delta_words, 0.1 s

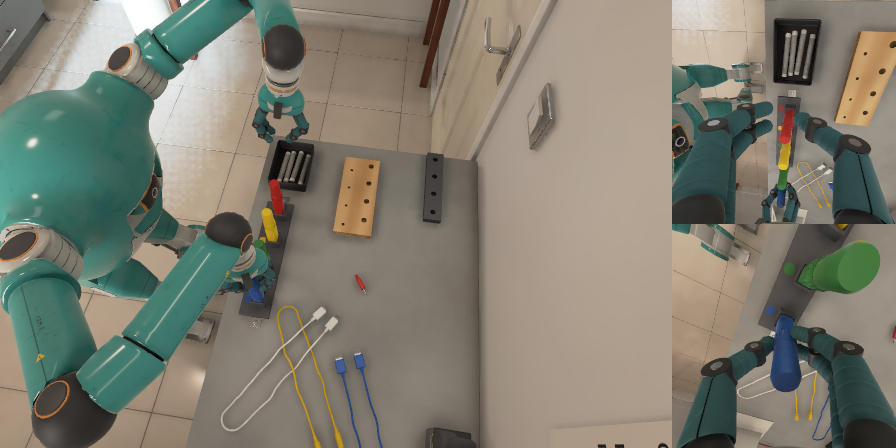R -160 834 295, 0 100 0, 93 0 36, 16, tips 0 -18 145, 12 15 146, -12 16 146. L -110 724 597, -13 99 2, 98 13 -15, 24, tips 0 21 145, 12 -20 146, -12 -20 146. Base. Camera 948, 1 89 47, 100 -2 0

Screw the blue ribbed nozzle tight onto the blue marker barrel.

R away 1 cw 27 close 15t500518492i500486494m500485494 L right 0 close 1t500500500i500500500m500500500 B500500500
